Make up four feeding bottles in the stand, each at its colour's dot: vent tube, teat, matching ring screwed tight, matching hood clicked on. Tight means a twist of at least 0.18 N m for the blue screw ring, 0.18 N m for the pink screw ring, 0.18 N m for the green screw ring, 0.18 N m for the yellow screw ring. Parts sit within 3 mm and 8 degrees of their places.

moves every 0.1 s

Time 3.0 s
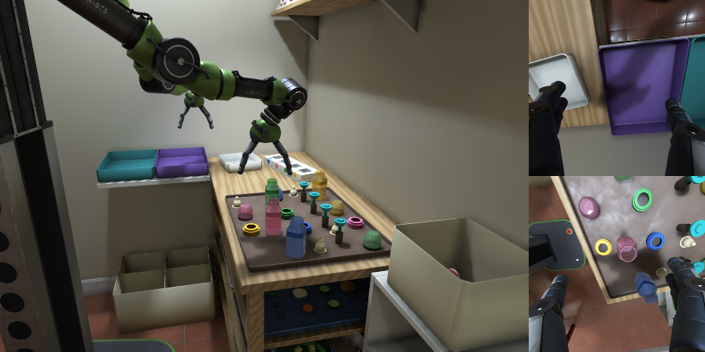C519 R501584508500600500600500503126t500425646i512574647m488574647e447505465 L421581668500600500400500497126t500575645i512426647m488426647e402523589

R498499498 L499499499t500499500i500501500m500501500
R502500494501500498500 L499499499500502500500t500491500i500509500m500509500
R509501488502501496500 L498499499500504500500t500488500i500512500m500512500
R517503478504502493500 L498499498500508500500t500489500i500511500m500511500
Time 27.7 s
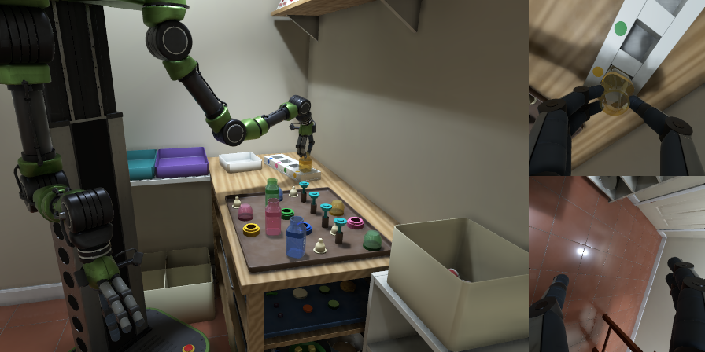C519 R433624388546573450550432447126t500425646i512574647m488574647e358585468 L548608644500600499560501580029t500522645i512476646m488476646e467570583

L499499500
hold
hold
Li500511497
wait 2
Lt500493498i500506498m500506498
Lt500499500i500501500m500501500
Lt500501500i500499500m500499500
Lt500503500i500498500m500498500
Lt500504500i500497500m500497500
Lt500509500i500493500m500493500
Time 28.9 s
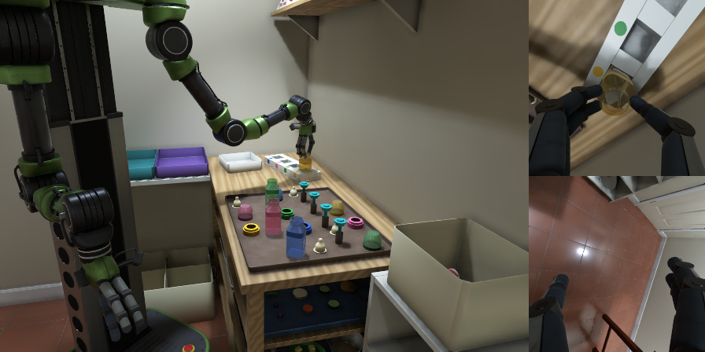C519 R433624388546573450550432447126t500425646i512574647m488574647e358585468 L548608644500600499560501580036t500526645i512472646m488473646e467570583

Lt500514500i500487500m500488500
Li500490500m500491500
Lt500507500i500494500
Lm500498500
L498495500
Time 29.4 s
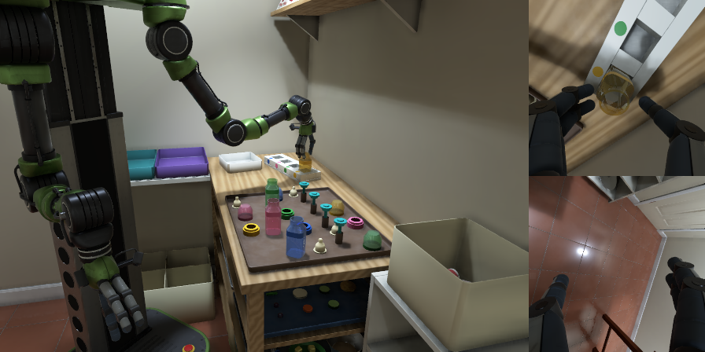C519 R433624388546573450550432447126t500425646i512574647m488574647e358585468 L548608644500600499560501580058t500538645i512462646m488463646e467570583

L498486500
L497475497
L494466489
L489467476
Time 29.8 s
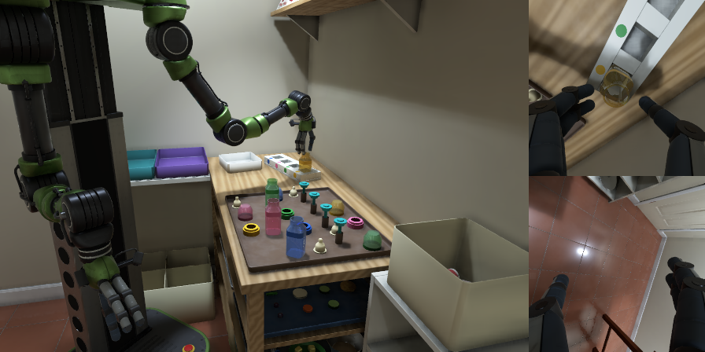C519 R433624388546573450550432447126t500425646i512574647m488574647e358585468 L548602643501600499560500580058t500538645i512462646m488463646e468570583

L482476460
L477488449
L474495444
L474498443500501500500
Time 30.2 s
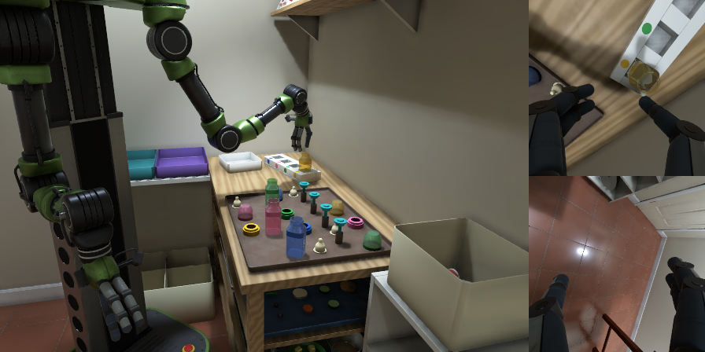C519 R433624388546573450550432446126t500425646i512574647m488574647e358585468 L541596629501600499560500580058t500538645i512462646m488463646e462575576

L473498443
L473499443500502501500
L472499442500502501500
L473499442500503501500
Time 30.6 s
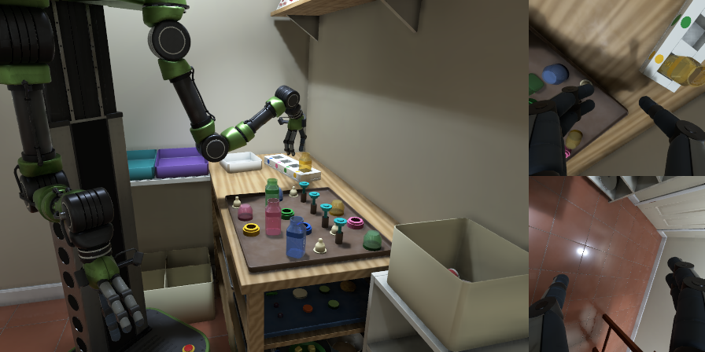C519 R433624388546573450550432447126t500425646i512574647m488574647e358585468 L533596610501600500561499579058t500538645i512462646m488463646e452581566

L474500442499504500500
L474501442499504500500
L473501443499505500500
L472500443500506501500
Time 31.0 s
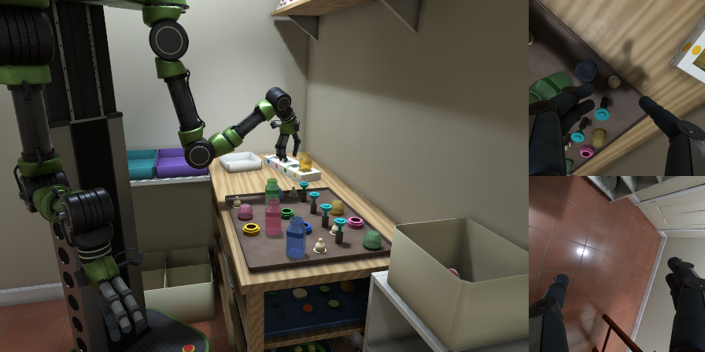C519 R433624388546573450550432446126t500425646i512574647m488574647e358585468 L524596590501600500565499576058t500538645i512462646m488463646e440584558

L472499443500507501500
L472499442499508501500
L472500442499508500500
L473502445499509500500
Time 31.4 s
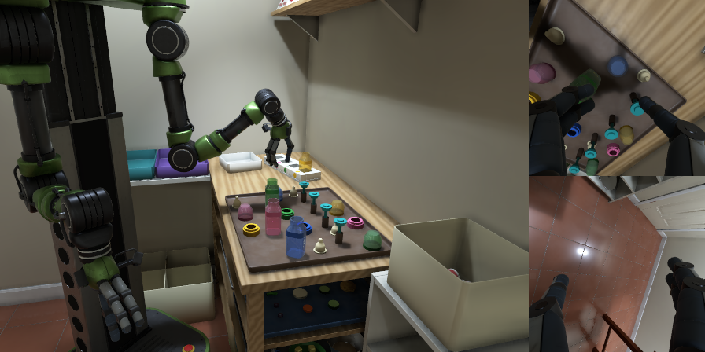C519 R433624388546573450550432446126t500425646i512574647m488574647e358585468 L515596571501600500571499571058t500538645i512462646m488463646e429586555

L475505451500509500500
L480510462499508501500
L488514477
L494515489
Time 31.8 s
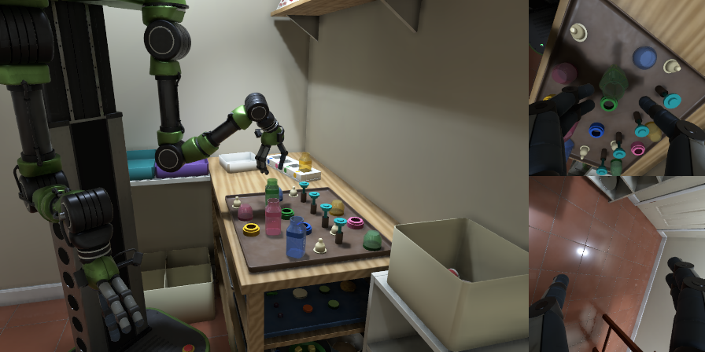C519 R433624388546573450550432446126t500425646i512574647m488574647e358585468 L508599557500600500577499564058t500538645i512462646m488463646e420586555

L498510496
L499505499
hold
hold
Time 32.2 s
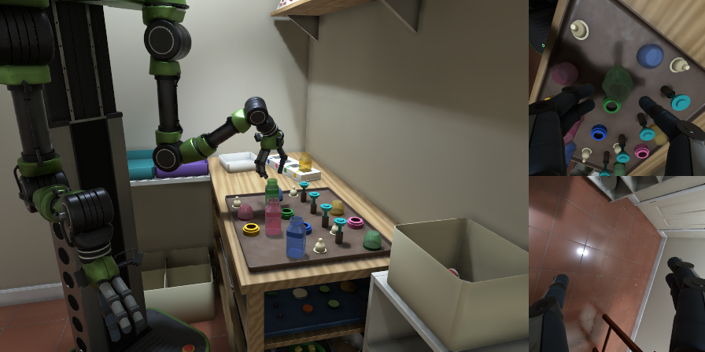C519 R433624388546573450550432446126t500425646i512574647m488574647e358585468 L508601556500600500577500564058t500538645i512462646m488463646e418586555

hold
hold
hold
L499500501
L500500502
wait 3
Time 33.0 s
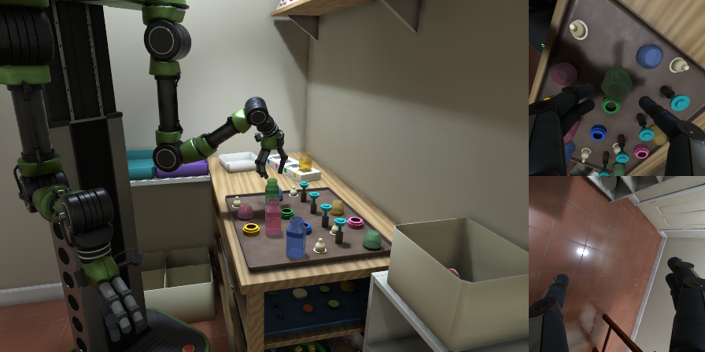C519 R433624388546573450550432446126t500425646i512574647m488574647e358585468 L508602556500600500577500564058t500538645i512462646m488463646e419586555

L499504500
L500509500
L500514500501500499500
L501517501
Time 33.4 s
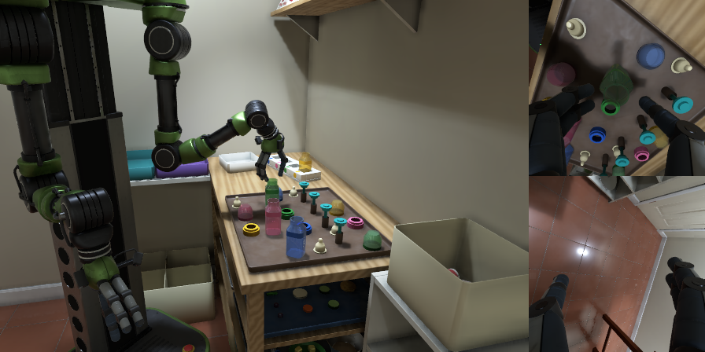C519 R433624388546573450550432446126t500425646i512574647m488574647e358585468 L508605556500600500577500564058t500538645i512462646m488463646e417585555

L500516501
L499513501500500500500
L499508501
hold
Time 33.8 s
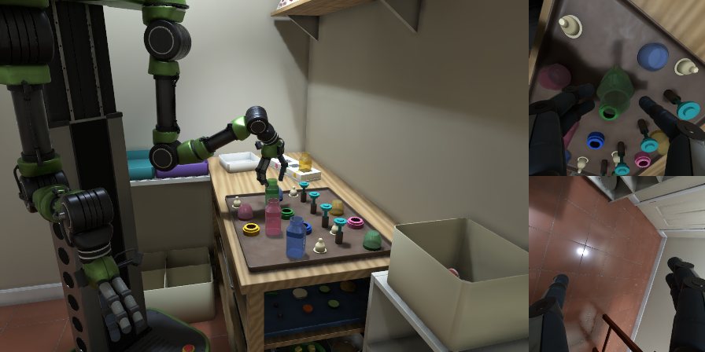C519 R433624388546573450550432446126t500425646i512574647m488574647e358585468 L508609556500600500577500564058t500538645i512462646m488463646e415585555

hold
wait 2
Lt500495500i500505500m500505500
hold
Lt500495500
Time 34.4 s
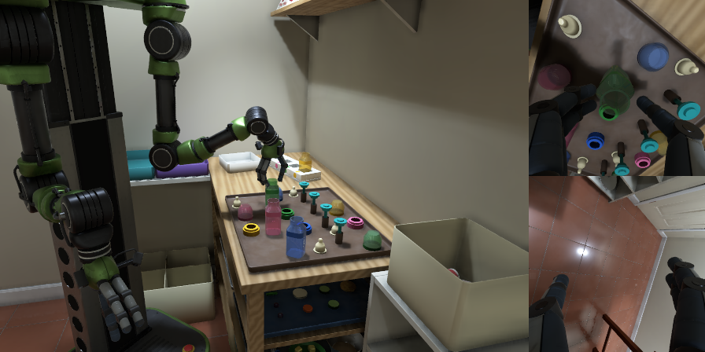C519 R433624388546573450550432446126t500425646i512574647m488574647e358585468 L509609556500600500577500564051t500535645i512466646m488467646e415585555

Lt500495500i500504500m500505500
Lt500495500i500504500
Lt500495500i500504500m500504500
Lt500495500i500504500m500504500
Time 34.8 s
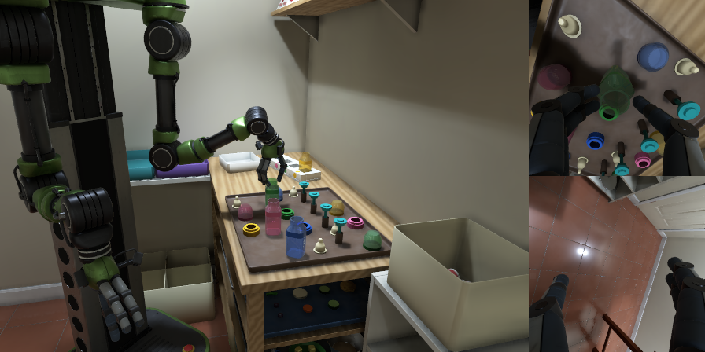C519 R433624388546573450550432446126t500425646i512574647m488574647e358585468 L509609556500600500577500564042t500529645i512470646m488471646e415585555

Lt500495500i500504500m500504500
Lt500495500i500504500m500504500
Lt500495500i500504500m500504500
Lt500495500i500504500m500504500
Lt500501500i500504500m500499500
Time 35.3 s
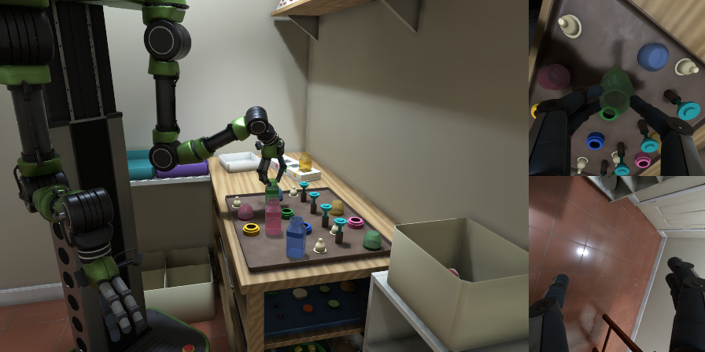C519 R433624388546573450550432446126t500425646i512574647m488574647e358585468 L509609556500600500577500564032t500524646i512474646m488475646e415585555

Lt500499499i500499500m500500501
Lt500493498i500503499m500504499
Lt500487496i500506498m500509498
Li500508499
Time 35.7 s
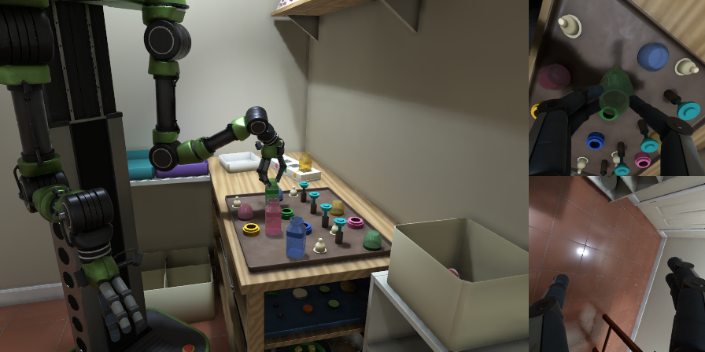C519 R433624388546573450550432446126t500425646i512574647m488574647e358585468 L509609556500600500577500564031t500523645i512475646m488474647e415585555

Li500508498m500509498
Li500509498m500510497
L499498501
L499491501t500490497i500509498
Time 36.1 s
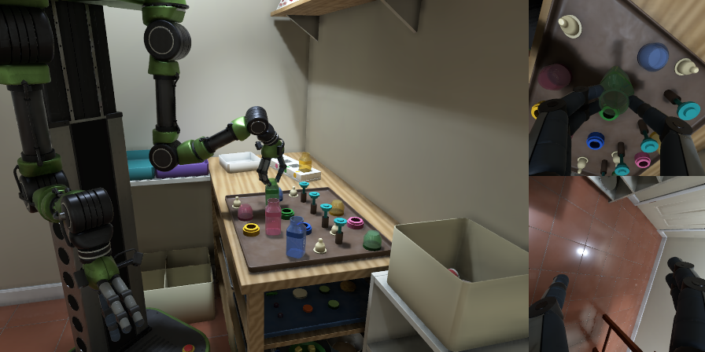C519 R433624388546573450550432446126t500425646i512574647m488574647e358585468 L508609557500600500577500564029t500522645i512475646m488475646e415585555

L499481500t500489497
L499468501i500510498
L499459504500499500500m500510497
L500461519500495500500t500488496i500510497
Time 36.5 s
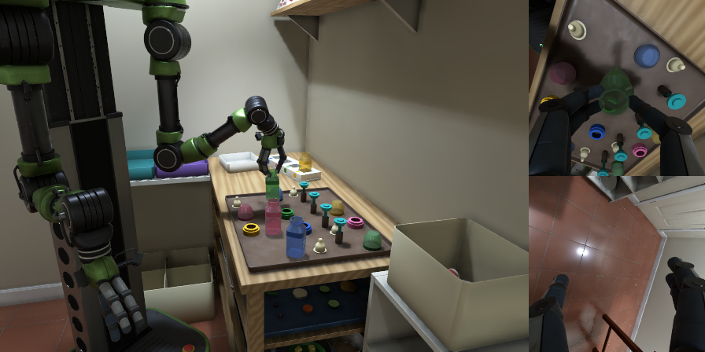C519 R433624388546573450550432446126t500425646i512574647m488574647e358585468 L509600557501600500577499564029t500522645i512475646m488475646e419586555

L501469535500491500500m500511497
L502482548500488500500i500510497
L502492554500487500500t500487495i500511497
L502498557500486500500t500486495m500512497
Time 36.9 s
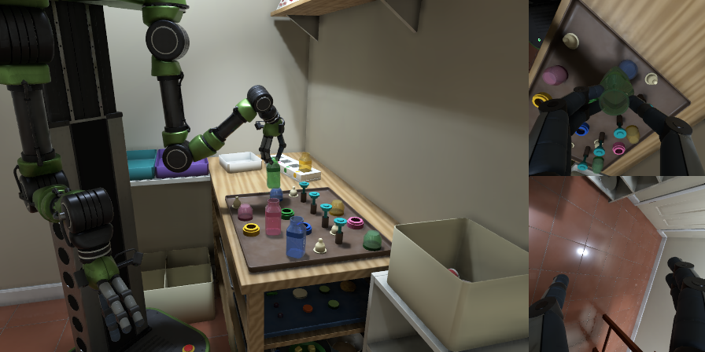C519 R433624388546573450550432446126t500425646i512574647m488574647e358585468 L510593572501600500568500574029t500521645i512476646m488475646e426586554

L502499559500486500500
L502499560501487500500
L502499560501488500500
L503500559501489500500
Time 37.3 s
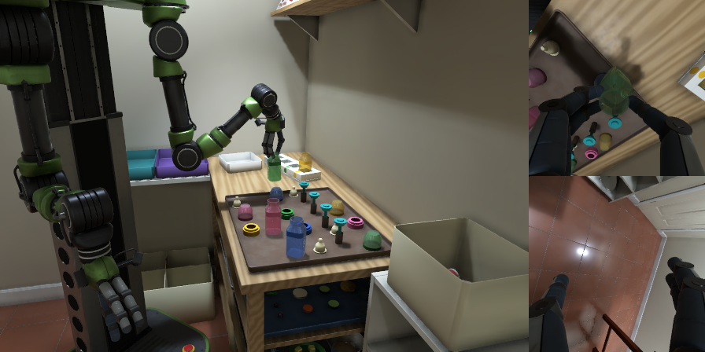C519 R433624388546573450550432446126t500425646i512574647m488574647e358585468 L511593592500600499556500583029t500521645i512476646m488475646e432585556

L503501558501490500500
L502501558501490500500
L502501559501491500500
L503500559501492500500
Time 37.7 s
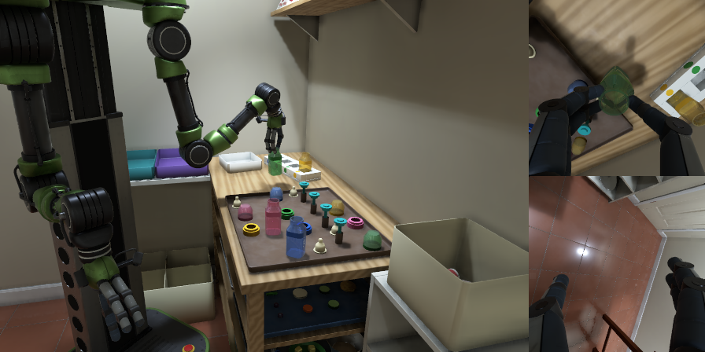C519 R433624388546573450550432446126t500425646i512574647m488574647e358585468 L512593612500600500546500589029t500521645i512476646m488475646e439584562

L505500557500493500500
L508499557501494500500
L512499557501495500500
L516499555
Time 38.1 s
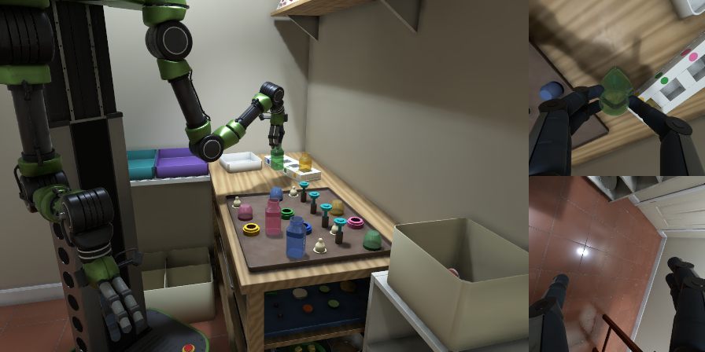C519 R433624388546573450550432446126t500425646i512574647m488574647e358585468 L516594631500600500540500592029t500521645i512476646m488475646e447581570

L520499553
L524499551
L529500549
L534500546500502499500
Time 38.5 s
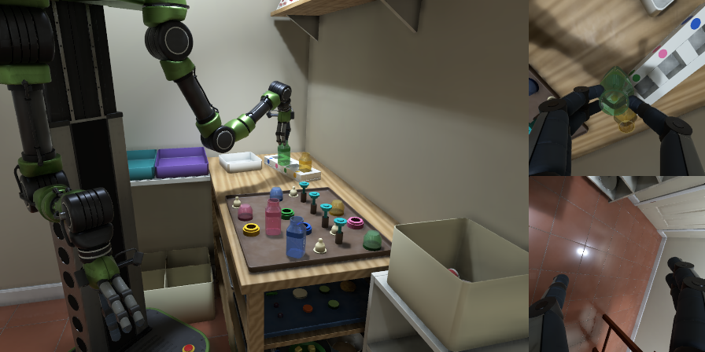C519 R433624388546573450550432447126t500425646i512574647m488574647e358585468 L525594648499600500540501592029t500521645i512476646m488475646e457576581

L536501543500503499500
L534501538501503499500
L529503531501503499500
L520507521
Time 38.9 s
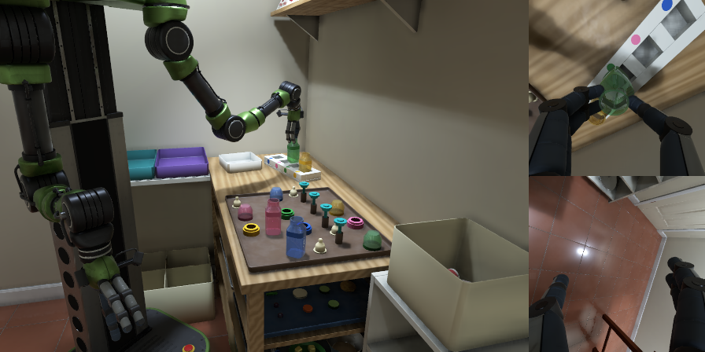C519 R433624388546573450550432447126t500425646i512574647m488574647e358585468 L536595660499600499543501590029t500521645i512476646m488475646e466568591

L512510511
L505509504
hold
hold
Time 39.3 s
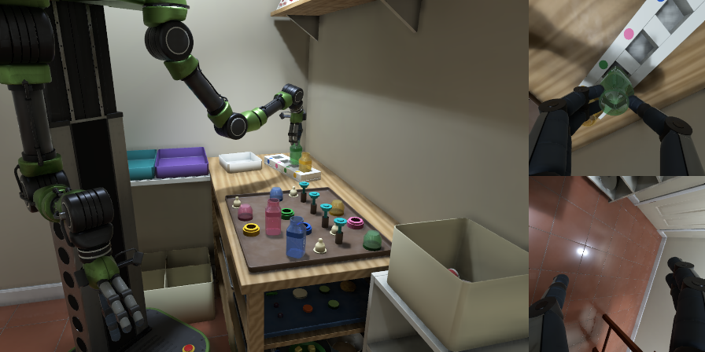C519 R433624388546573450550432447126t500425646i512574647m488574647e358585468 L539598662500600500543500590029t500521645i512476646m488475646e468566592

Lt500487496i500512496
hold
hold
hold
hold
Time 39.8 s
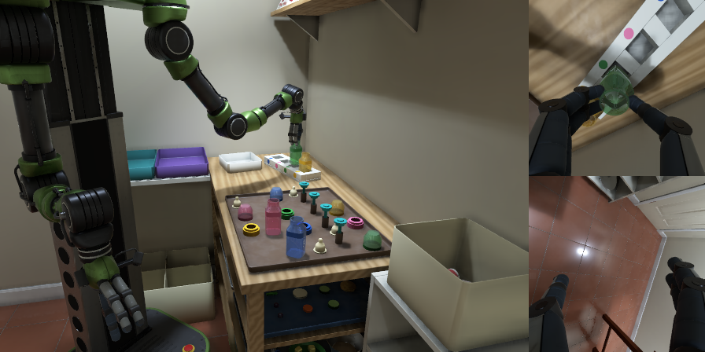C519 R433624388546573450550432447126t500425646i512574647m488574647e358585468 L539598662500600500543500590029t500522645i512476646m488476646e468566592

L498498499
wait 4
L498500501500499500500
L498501501500498500500
L498502502500497501500
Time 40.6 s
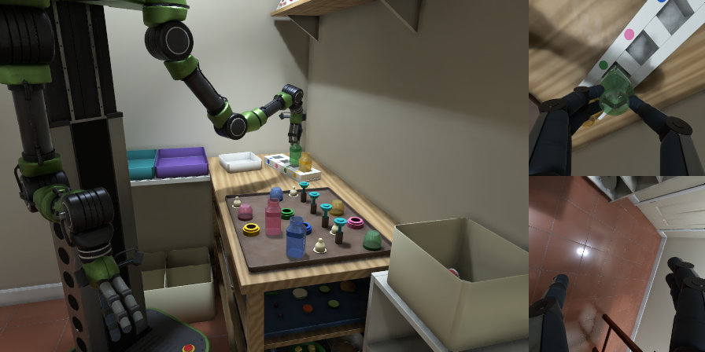C519 R433624388546573450550432447126t500425646i512574647m488574647e358585468 L538598662500600500542500591029t500522645i512476646m488476646e468566592

L499502502499497501500
L499502501
L499502501500498500500
L498503500
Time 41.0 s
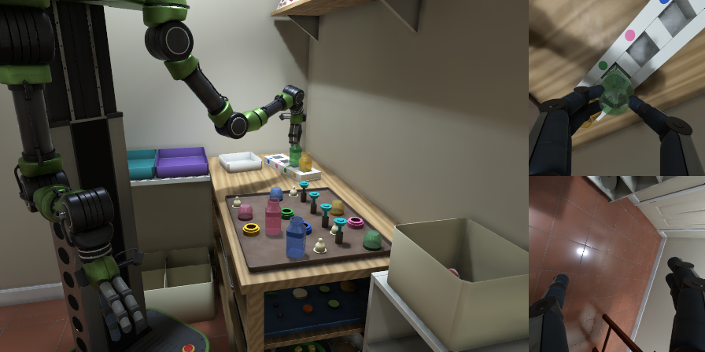C519 R433624388546573450550432447126t500425646i512574647m488574647e358585468 L538600663499600499540501592029t500522645i512476646m488476646e469565593

L498504500
L498505500
L499505500
L499506500
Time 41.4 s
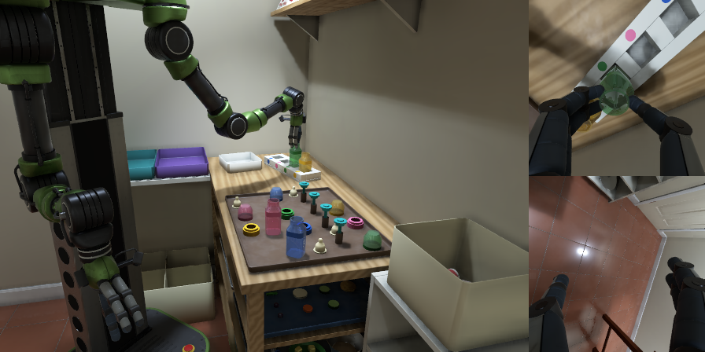C519 R433624388546573450550432447126t500425646i512574647m488574647e358585468 L538602663499600499539501592029t500522645i512476646m488476646e468566592

L499506500
L498507500
L498507500
L497506499
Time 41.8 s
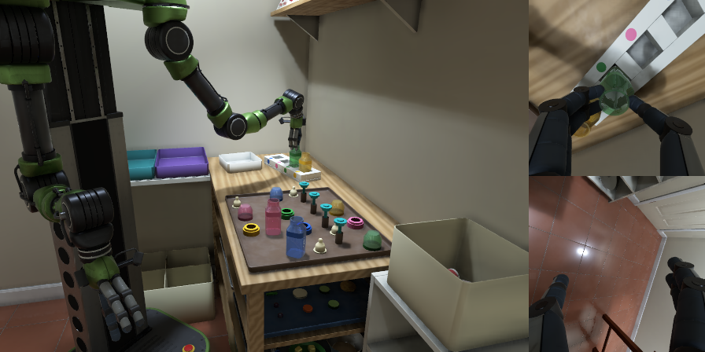C519 R433624388546573450550432447126t500425646i512574647m488574647e358585468 L538604663499600499539501592029t500522645i512476646m488476646e468566592

L498506499
L498505499
L499505499
L499504500
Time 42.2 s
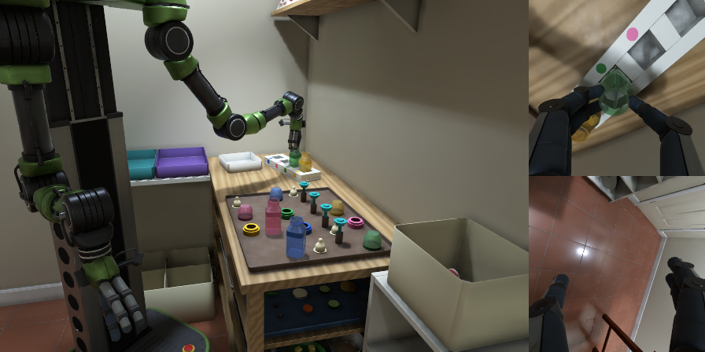C519 R433624388546573450550432447126t500425646i512574647m488574647e358585468 L538607663499600500539501592029t500522645i512476646m488476646e467567592

L499503500
L499502500
L498502500
hold
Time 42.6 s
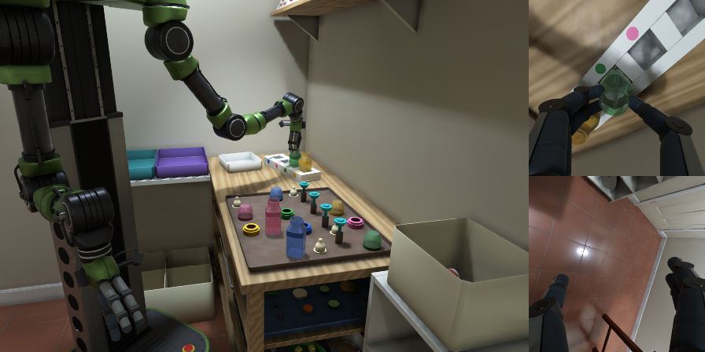C519 R433624388546573450550432447126t500425646i512574647m488574647e358585468 L538608663499600500539501592029t500522645i512476646m488476646e467567591

L499501499
L499501499
hold
L499501500
hold
L499499500
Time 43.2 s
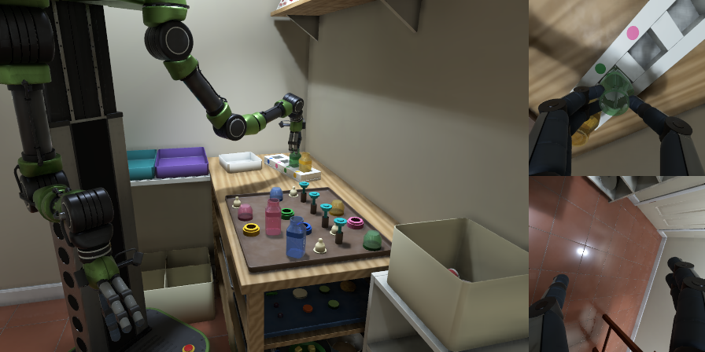C519 R433624388546573450550432447126t500425646i512574647m488574647e358585468 L538608663499600500539501592029t500522645i512476646m488476646e467567591

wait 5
Lt500491497i500509497m500509498
L498499500t500497499i500503499m500503499
Lt500501500i500499500m500499500
Lt500502500i500498500m500498500
Lt500503500i500497500m500497500
Lt500504500i500496500m500496500
Lt500514500i500488500m500487500
Li500490500
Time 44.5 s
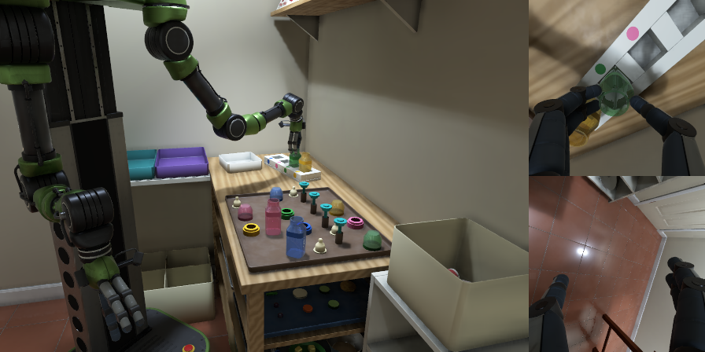C519 R433624388546573450550432447126t500425646i512574647m488574647e358585468 L538608663499600500539501592041t500528645i512470646m488470647e467567591

Lm500492500
Li500497501m500498500
L499497499
L499489500
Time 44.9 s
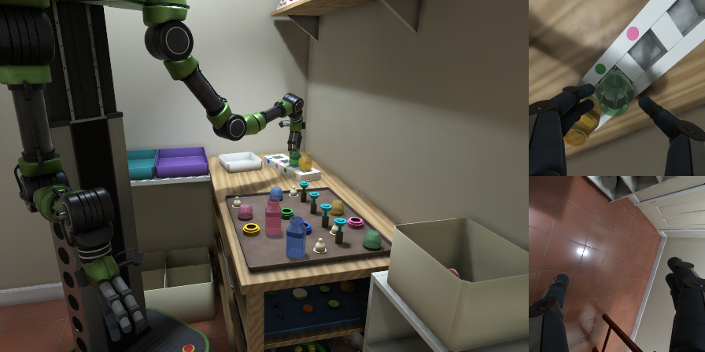C519 R433624388546573450550432447126t500425646i512574647m488574647e358585468 L538608663499600500539501592058t500538645i512463647m488462647e467567591

L499479498
L497466492500501500500
L495460483500502500500
L491467467500504500500
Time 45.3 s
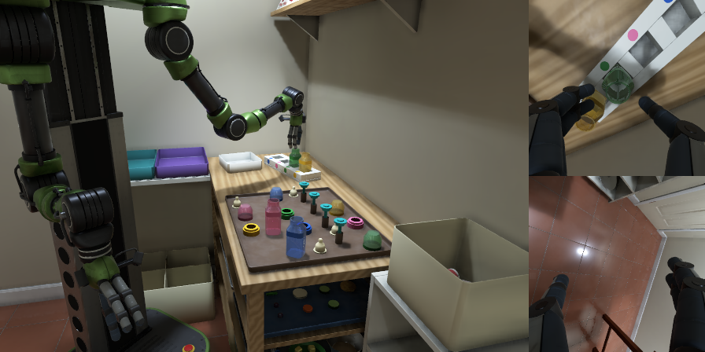C519 R433624388546573450550432447126t500425646i512574647m488574647e358585468 L538599661499600500540501592058t500538645i512463647m488462647e468567591

L488481452500506500500
L486493440499508500500
L486498435499508500500
L487500433499509500500
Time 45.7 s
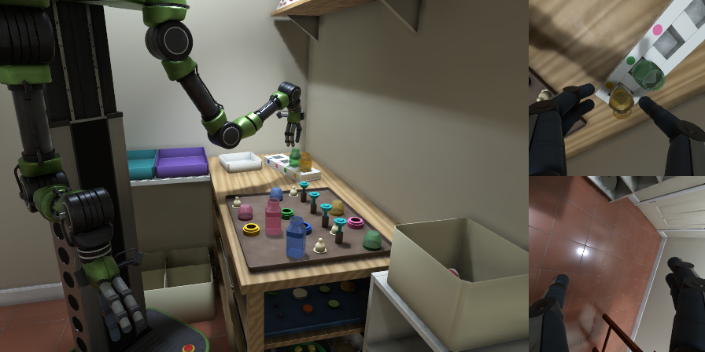C519 R433624388546573450550432446126t500425646i512574647m488574647e358585468 L535595646500600500546500589058t500538645i512463647m488463647e462573582

L487500433499509500500
L486500434500510500500
L485500434499511500500
L486500434499511500500
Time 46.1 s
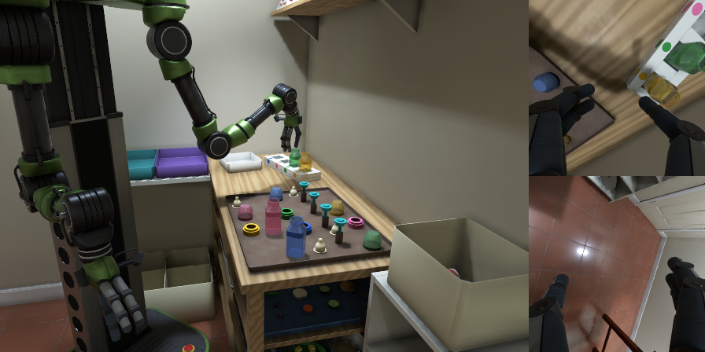C519 R433624388546573450550432447126t500425646i512574647m488574647e358585468 L530595621500600500557500582058t500538645i512463647m488463647e453580570

L487499434499512500500
L486498434499513500500
L485498434499513501500
L485498434500514500500
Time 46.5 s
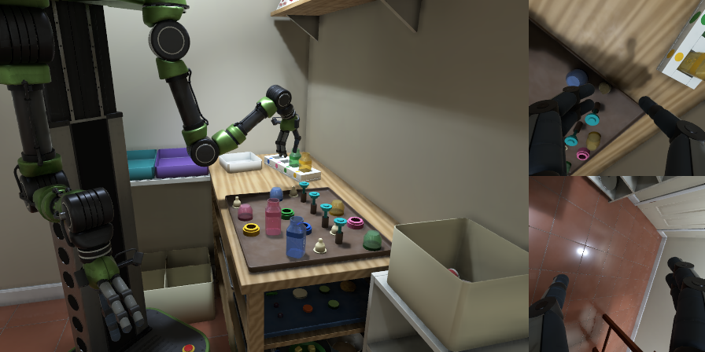C519 R433624388546573450550432447126t500425646i512574647m488574647e358585468 L525594599500600500568500573058t500538645i512463647m488463647e444583561

L485499433500515500500
L485500434499516500500
L485501435499517500500
L485502435499517500500
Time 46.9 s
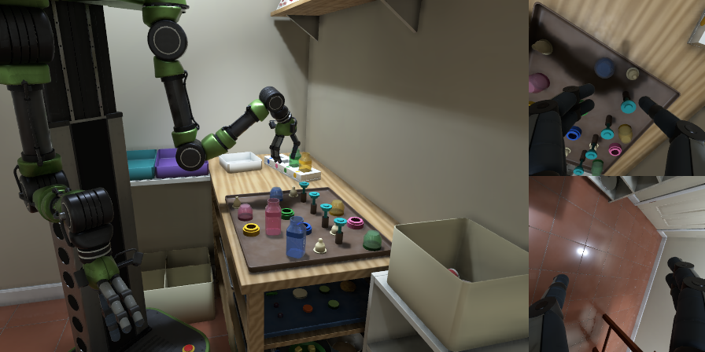C519 R433624388546573450550432446126t500425646i512574647m488574647e358585468 L520594577500600501580500560058t500538645i512463647m488463647e434585556

L486502435499518500500
L487501434499519500500
L488501434499520500500
L488500434499520500500
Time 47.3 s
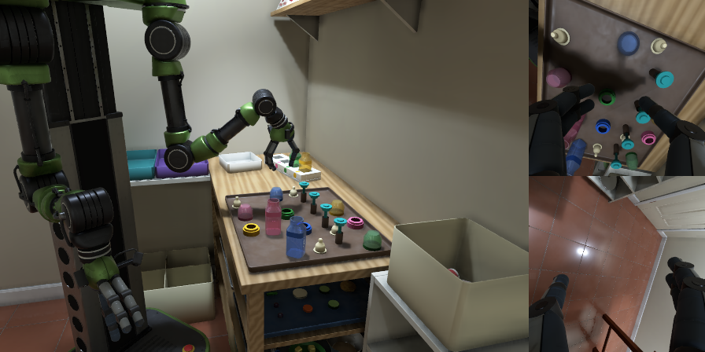C519 R433624388546573450550432446126t500425646i512574647m488574647e358585468 L516595555500600501591499542058t500538645i512463647m488463647e428586554

L487501435499520500500
L487500434499520500500
L487500434499520500500
L487501433499521500500
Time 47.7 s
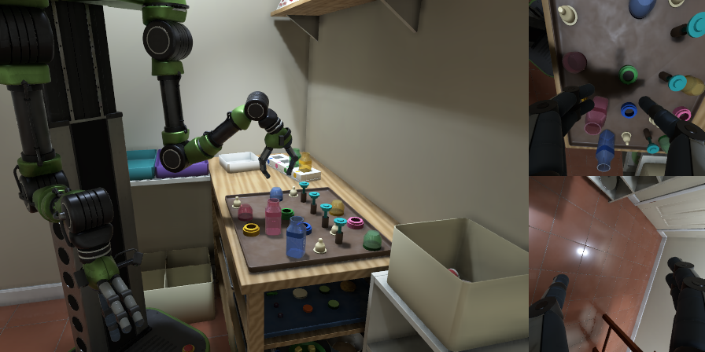C519 R433624388546573450550432446126t500425646i512574647m488574647e358585468 L512595533501600501598499520058t500538645i512463647m488463647e426586554

L487502435499520500500
L488505441499518500500
L489509451499515501500
L493514467499510501500
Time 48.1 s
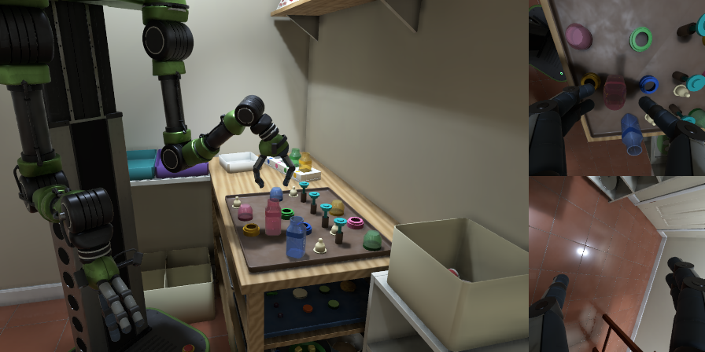C519 R433624388546573450550432446126t500425646i512574647m488574647e358585468 L508597513500600501600500499058t500538645i512463647m488463647e427586552

L496517481499506500500
L498513492
L499507498
hold
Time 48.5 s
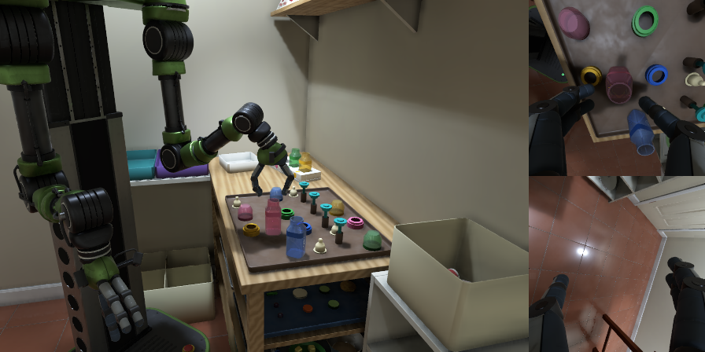C519 R433624388546573450550432446126t500425646i512574647m488574647e358585468 L507601509500600500600500494058t500538645i512463647m488463647e426586553

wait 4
L500500501
hold
hold
hold
L501502500
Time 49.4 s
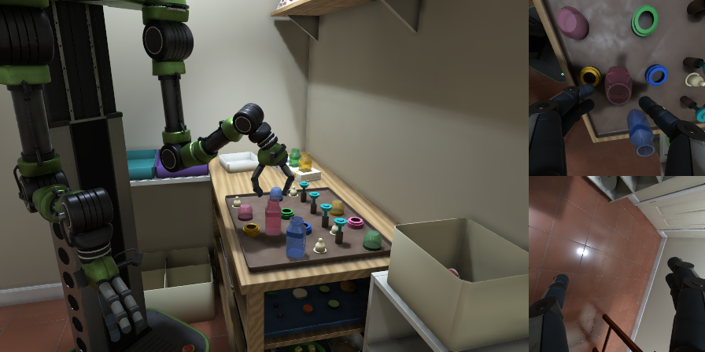C519 R433624388546573450550432446126t500425646i512574647m488574647e358585468 L507601509500600500600500494058t500538645i512463647m488463647e426586553

L502505500
L503510499
L503513499
L502515499
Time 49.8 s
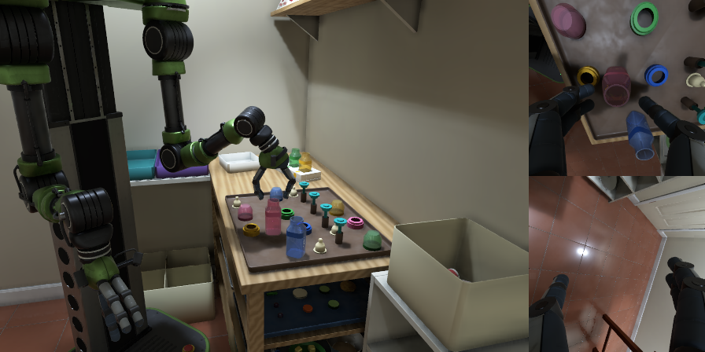C519 R433624388546573450550432446126t500425646i512574647m488574647e358585468 L508604508500600500600500494058t500538645i512463647m488463647e426586553

L501513500
L500511501
L499508501
L499505501
